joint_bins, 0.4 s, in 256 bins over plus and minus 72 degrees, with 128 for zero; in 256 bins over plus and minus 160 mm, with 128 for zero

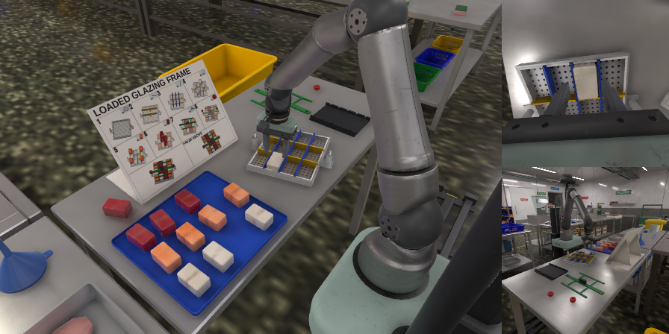R joints 24 25 5 113 -3 41 -122, 477 -160 81, 0 0 -100, 97 26 0, 50. Torso joints 521. Base. Camera -8 547 749, 48 -58 -65, -78 -63 -1

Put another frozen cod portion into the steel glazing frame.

120 121 124 135 131 128 154 115 128 128 128 128
